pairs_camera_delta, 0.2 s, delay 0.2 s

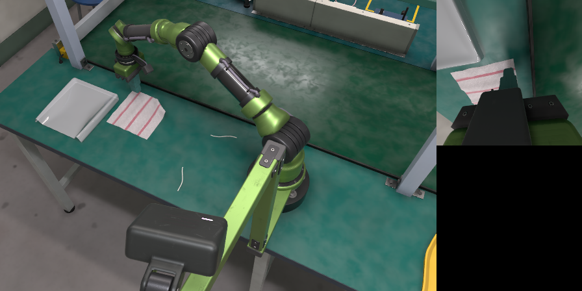R -272 -190 1299, 1 59 80, 49 -71 51, 0. Camera 1716, -1 -59 -81

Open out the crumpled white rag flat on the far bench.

position x=-13 y=+39 z=-58 rotation rx=+0.1 ry=+0.8 rz=+1.2 grip=+1
